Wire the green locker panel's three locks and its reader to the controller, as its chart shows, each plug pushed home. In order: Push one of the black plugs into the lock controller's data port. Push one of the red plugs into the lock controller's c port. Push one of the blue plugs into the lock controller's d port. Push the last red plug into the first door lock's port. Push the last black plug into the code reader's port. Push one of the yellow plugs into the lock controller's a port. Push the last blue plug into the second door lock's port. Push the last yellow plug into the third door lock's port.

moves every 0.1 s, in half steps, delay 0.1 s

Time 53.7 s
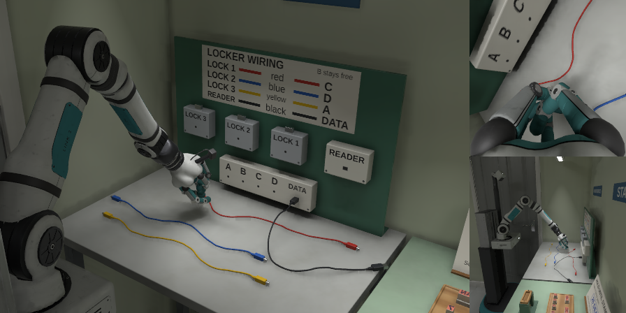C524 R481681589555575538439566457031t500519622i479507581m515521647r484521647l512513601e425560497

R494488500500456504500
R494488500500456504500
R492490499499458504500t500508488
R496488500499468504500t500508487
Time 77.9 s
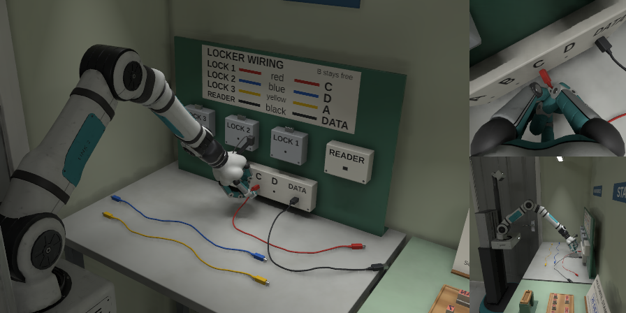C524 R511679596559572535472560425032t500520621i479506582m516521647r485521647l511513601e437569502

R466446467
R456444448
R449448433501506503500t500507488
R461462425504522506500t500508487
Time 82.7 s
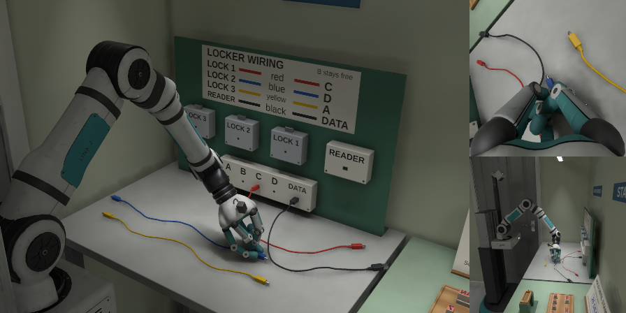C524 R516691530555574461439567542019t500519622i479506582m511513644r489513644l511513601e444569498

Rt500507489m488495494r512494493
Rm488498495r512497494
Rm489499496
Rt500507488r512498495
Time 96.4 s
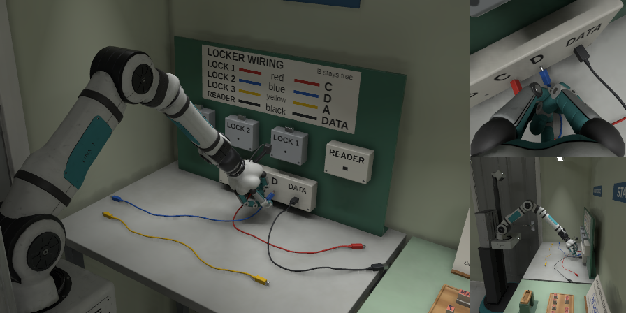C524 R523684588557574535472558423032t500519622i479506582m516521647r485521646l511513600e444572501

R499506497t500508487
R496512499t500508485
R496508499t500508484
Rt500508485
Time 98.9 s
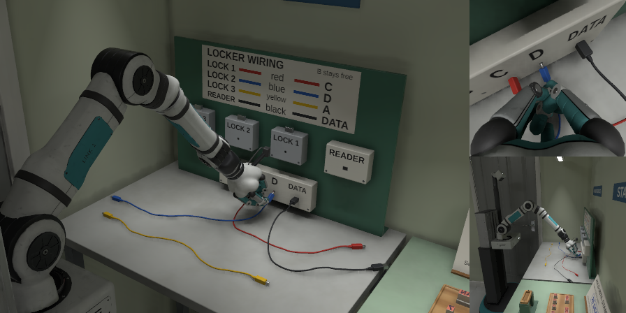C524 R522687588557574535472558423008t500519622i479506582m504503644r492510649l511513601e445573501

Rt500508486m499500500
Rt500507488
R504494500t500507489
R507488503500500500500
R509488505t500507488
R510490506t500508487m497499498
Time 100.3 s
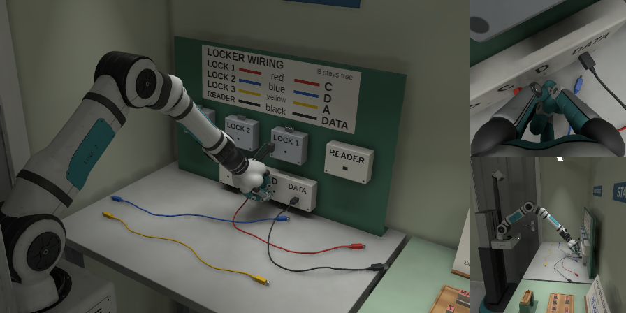C524 R525685591557574535472558423006t500519622i479506582m503501642r493507648l511513600e446575502

Rt500508486
Rt500508484
Rt500508485
Rt500507489
Rm501505504r499503500
Rm502506501r497506501
Rt500507488m502506501
Rt500508487m502506501r497506500
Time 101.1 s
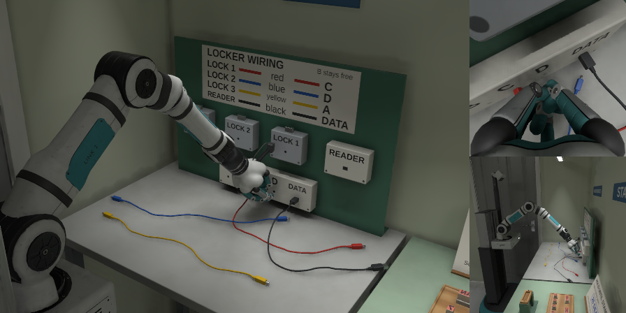C524 R525685591557574535472558423011t500519622i479506582m505505645r491511649l511513600e446575502

Rt500508485m503505500r497505500
Rt500508484m503505500r497505500
Rt500508485m504505500r496505500
Rt500507488m504505500r496505500
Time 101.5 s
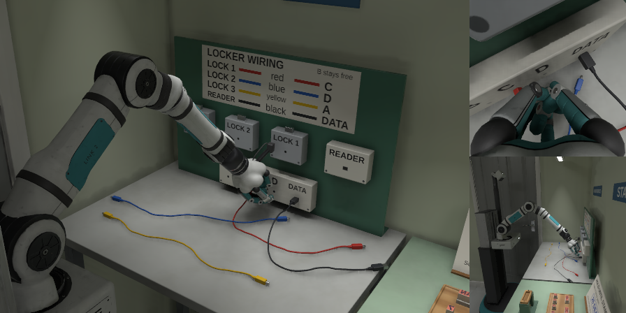C524 R525685591557574535472558423018t500519621i479506582m507510645r488516649l511513600e446575502

Rm504506501r496505500
Rm505507501r497504499
Rm505507502r499502499
Rt500508486r500500498
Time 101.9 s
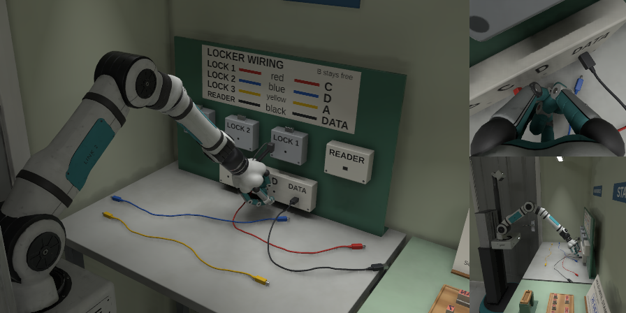C524 R525685591557574535472558423028t500519621i479506582m512517645r484521648l511513600e446575502

hold
Rt500508484
R491494486t500508485
R478490468t500507488
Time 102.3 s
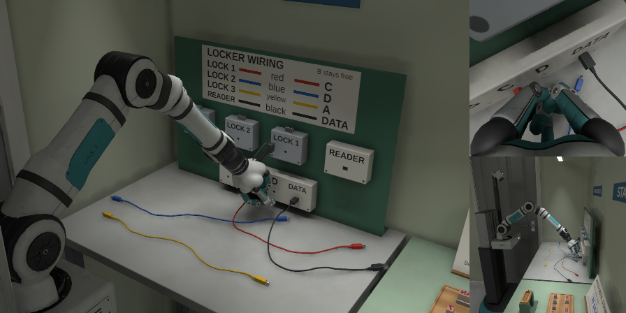C524 R525685591557574535472558423032t500519621i479506582m515521647r484521646l511513600e445574502

R463482445
R449476427500502500500
R454474431505516504500
R473474447512534507500t500508486
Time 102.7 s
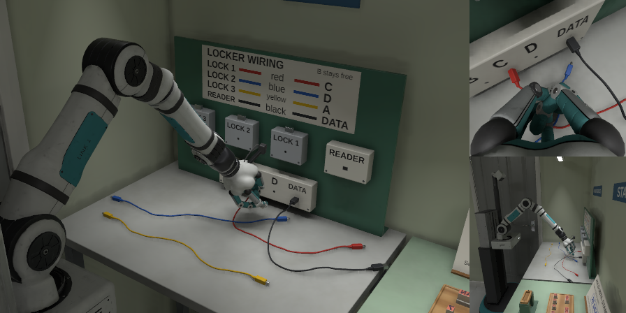C524 R516681579558574534470558424032t500519621i479506582m515521647r484521646l511513600e439563494

R491480462516544508500
R498484471518548509500t500508484
R501482475521550508500t500508485
R501482475521550506500t500507488
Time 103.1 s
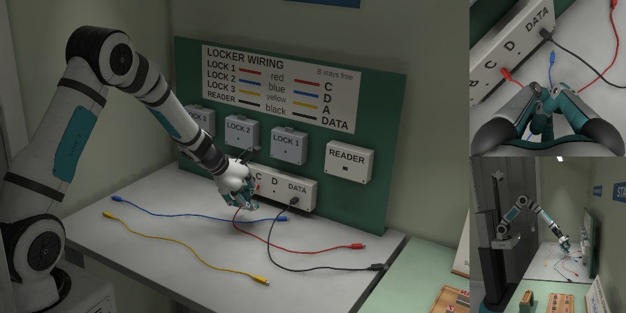C524 R514677572562574525448564443032t500519621i479506582m516521647r484521646l511513600e437560492

R506484479519552505500
R514488486519552505500
R529510507517542507500t500508488
R548534531511528504500t500508486
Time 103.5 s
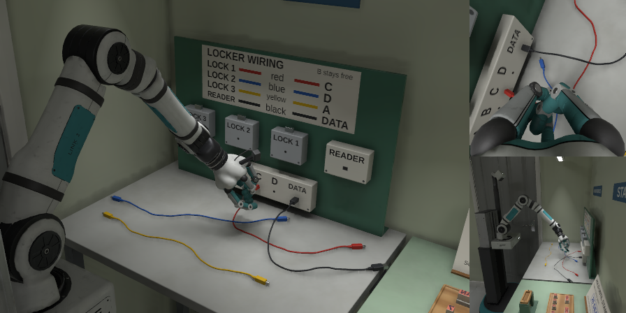C524 R516674568566574510428567483032t500519621i479506582m516521647r484521646l511513600e437563495

R550540537506514502500
R535530526503504499500t500508484
R516512513t500508485
R505502504t500507488
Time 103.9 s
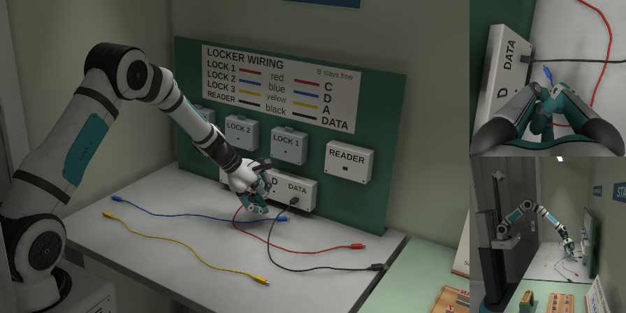C524 R525681574566575506426566492032t500520621i479506582m516521647r484521646l511513600e442571501

Rt500507489
R501500498500500500500
hold
R499498497t500508487
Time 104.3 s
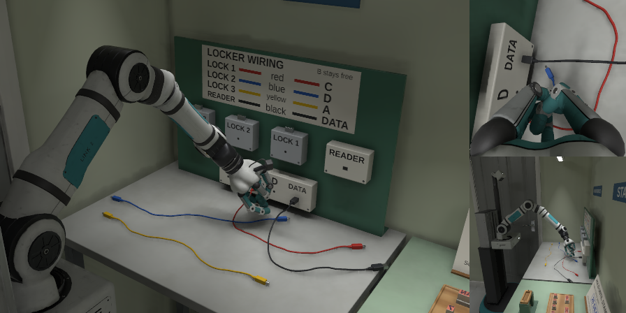C524 R525682575566574507426567492032t500519622i479506582m516521647r484521646l511513600e443572502

Rt500508485
Rt500508484
Rt500508485
Rt500507488
hold
R511504500
R526510504
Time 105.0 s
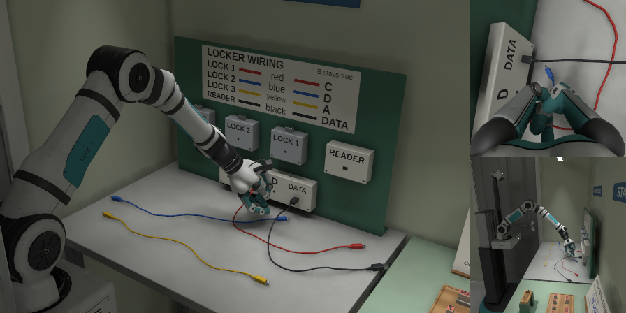C524 R525682575566574507426567492032t500519621i479506582m516521647r484521646l511513600e442572502

R534518507t500508486
R536520507
R528522505t500508484
R518524503502502501500t500508485
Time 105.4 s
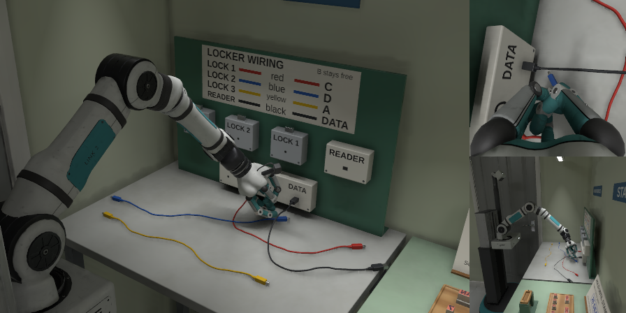C524 R532686577566575507426567492032t500519622i479506582m516521647r484521646l511513600e446577504

R510520502t500507488
R504516500
R501508498
hold
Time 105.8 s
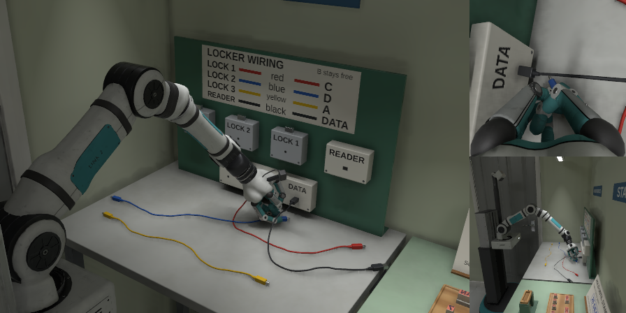C524 R534691577566575506426566493032t500519621i479506582m516521647r484521646l511513600e449581506

Rt500508486
hold
Rt500508484m498497500r502497500
Rt500508485m496495501r504495501
Rt500507488m494491496r506492497
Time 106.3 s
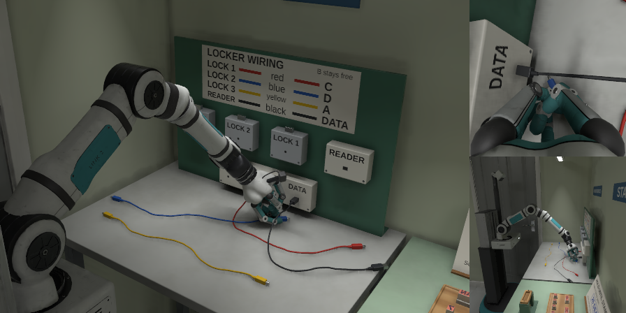C524 R534691577566575506426566493029t500519620i479506582m514519647r486519647l511513600e449581506

Rm493490495r507491496
Rm492490493r508490493
Rm490492493r509491493
Rt500508487m488494493r512493493
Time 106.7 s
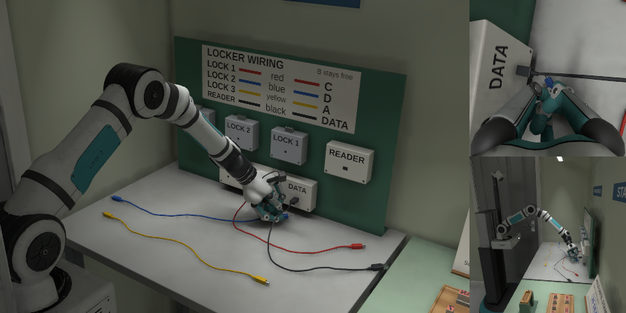C524 R534691577566575506426566493017t500519622i479506582m512510643r488510643l511513600e449581506

Rt500508485m486496492r514496492
Rt500508484m486496493r514496493
Rt500508485
hold
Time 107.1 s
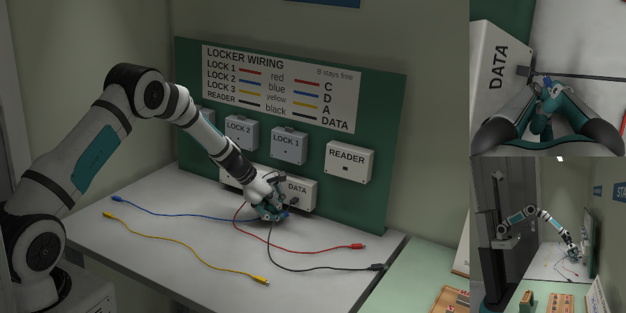C524 R534691577566575506426566493015t500519620i479506582m511508642r489507642l511513600e449581506

hold
R495478502
R487454506
R480432503498500499500
R473426492
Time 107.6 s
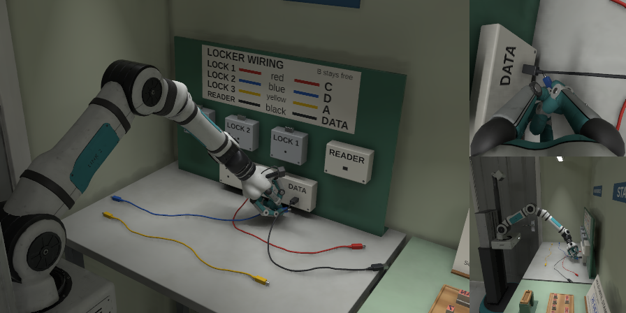C524 R533687578566575507426567493015t500519621i479506582m511508642r489507641l511513600e447579505

R465452457
R462486425498494499500
R466508438490476498500
R472516472481458499500
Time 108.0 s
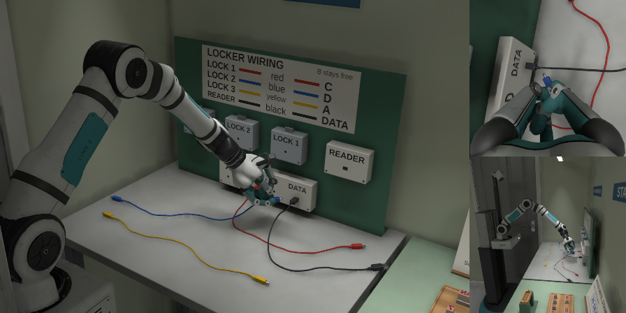C524 R526677570567574507426567491015t500519621i479506582m511508642r489507641l511513600e441567497

R476518501477448498500
R478512517475444497500
R476508523476444495500
R478506528477446493500
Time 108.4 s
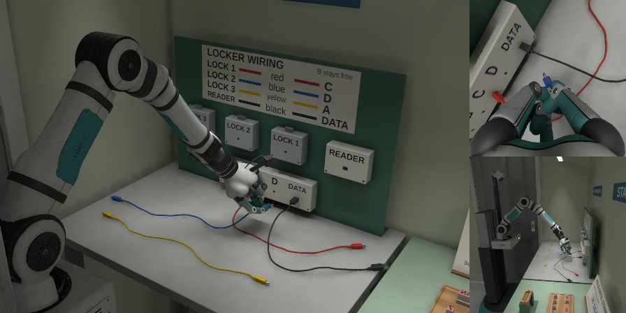C524 R520680569563575519438564454015t500519621i479506582m511508642r489507641l511513600e440564494

R488506536479452494500
R502506544483460493500
R517504550491472496500
R526500549496484499500
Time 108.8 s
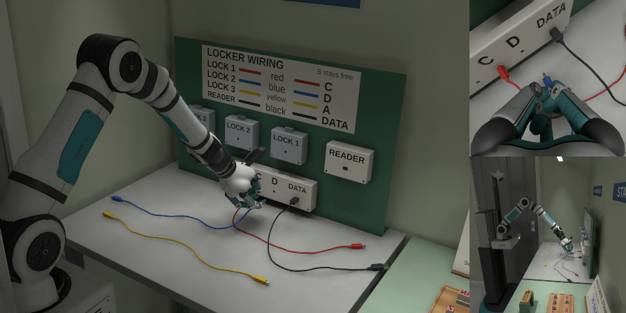C524 R517682578558576529464556426015t500520621i479506582m511508642r489507641l511513600e441565496

R527498541
R522498532
R512498518
hold
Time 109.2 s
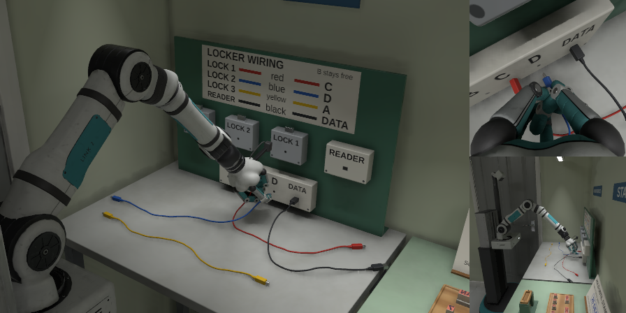C524 R523683588557576531469555422015t500519620i479506582m511508642r489507641l511513600e444572501

hold
hold
hold
hold
hold
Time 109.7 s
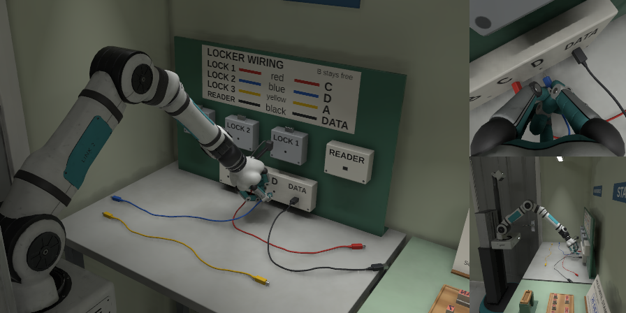C524 R523683588557576532469555422015t500519621i479506582m511508642r489507641l511513600e444572501

R504498501503496499500
R507498505
R507498503
R506496502500498500500
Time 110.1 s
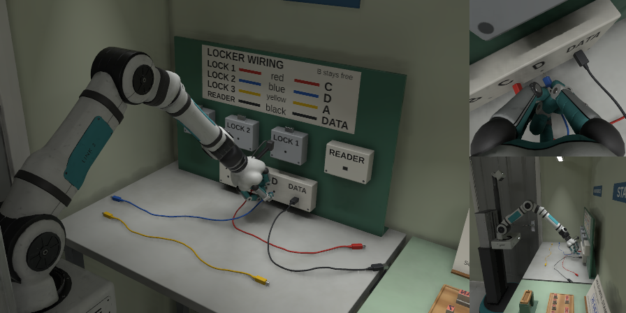C524 R524683590556575533471556422015t500520621i479506582m511508642r489507641l511513600e445572501

R504496501
R504498501
R506500502
R507498503
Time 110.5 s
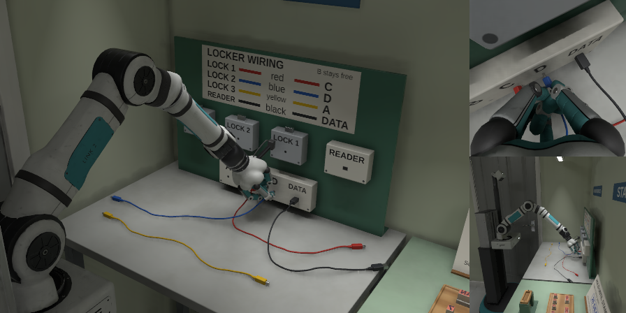C524 R525683590556576534472556422015t500519621i479506582m511508642r489507641l511513600e445573501

R509496505
R507496505
R505498504
hold
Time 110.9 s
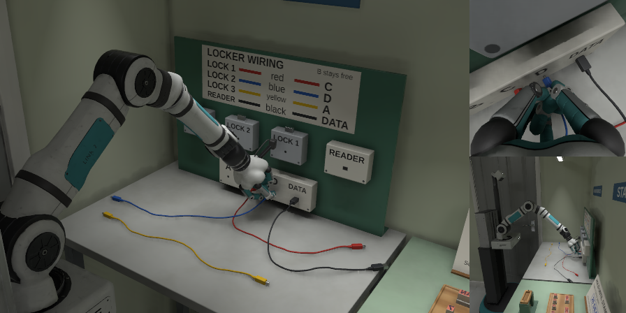C524 R526683591556576534472556422015t500519621i479506582m511508642r488508642l511513600e446574502

hold
hold
Rm503505500r497505500
Rt500508489m502506500r499506500
Rm501507500r499507500
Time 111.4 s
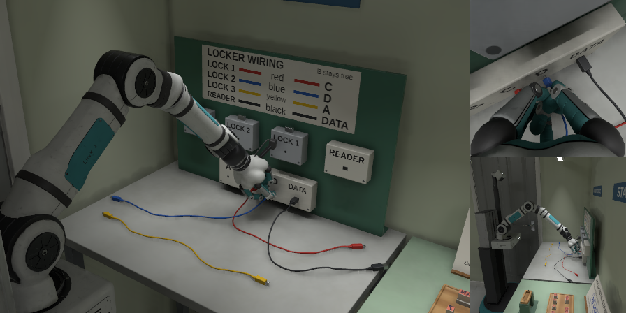C524 R526682591556576534472556422018t500519621i479506582m512510642r487510641l511513600e446574502

Rm501507499r500507499
Rm501507499r499507499
Rt500507487m503506499r498506499
Rt500508486m505504499r496505499
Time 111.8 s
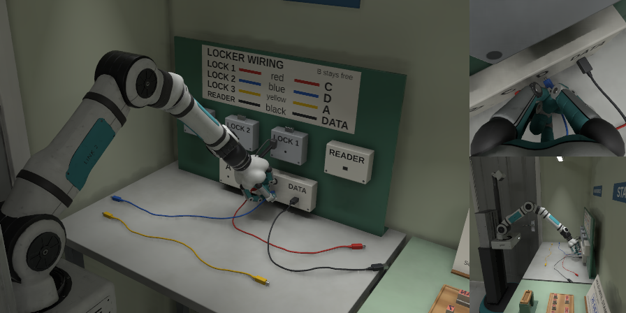C524 R526683592556575534472556422027t500520622i479506582m514518641r486517641l511513601e446574502

Rm506504500r494504499
Rt500507489m503502503r496503503
Rm498498502r502498502
Rm495496501r505496501
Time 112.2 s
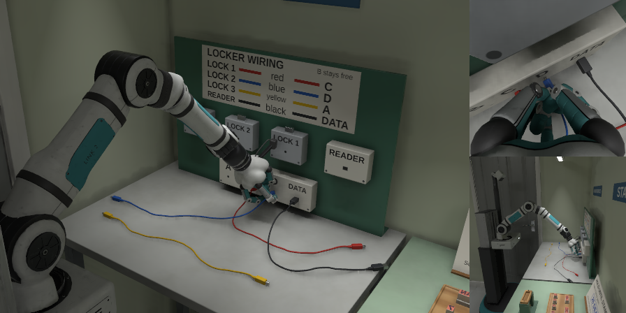C524 R526683592556575534472556422036t500520622i479506582m519522642r481522641l511513601e446574502

Rt500507487m496498501r505497501
R500498496t500508486m498499502r503499502
R497498492503500499500t500508484m499501502r501500502
R494498487503500497500m500501502r500501502
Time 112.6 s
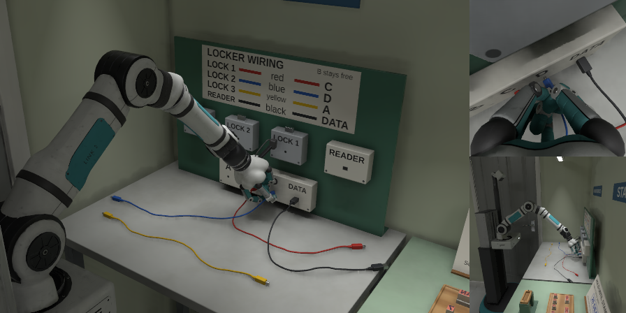C524 R526683591557575534472557422029t500519621i479506582m515519644r486519644l511513600e446574501

R491498486t500508488m501502502r500502502
R491496486503498499500r499502503
R491498486503498499500
R492500488503500499500m500500501
